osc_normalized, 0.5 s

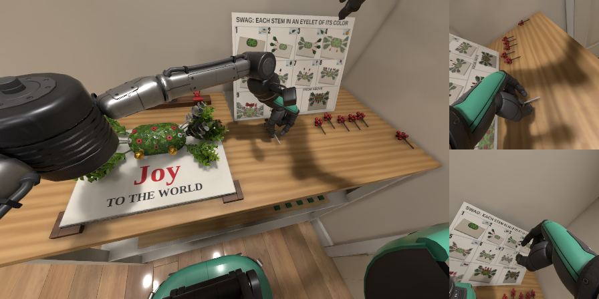R 520 -327 1122, 47 -16 -87, 81 -31 50, 10, tips 15 29 124, 15 65 125, 6 44 74, -10 40 66, -21 39 59. L 478 -280 832, -14 -2 -99, -11 99 0, 11, tips 15 -29 124, 15 -65 125, 7 -44 74, -10 -40 66, -21 -39 59. Base. Head -14 36. Camera 205 -22 1155, 59 -20 -79, -23 -97 7

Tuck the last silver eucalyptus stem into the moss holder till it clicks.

[0.000, 0.000, 0.000, 0.000, 0.000, 0.000, 0.78, 0.000, 0.000, 0.000, 0.000, 0.000, 0.000, 0.000, 0.000, 0.000, 0.000, 0.000, 0.000, 0.000, 0.000, 0.000, -0.004, -0.004, -0.094, 0.000, 0.000, 0.000, 0.77, 0.000, 0.000, 0.000, 0.000, 0.000, 0.000, 0.000, 0.000, 0.000, 0.000, 0.000, 0.000, 0.000, 0.000, 0.000, 0.000, 0.000, 0.000, 0.000, 0.000]
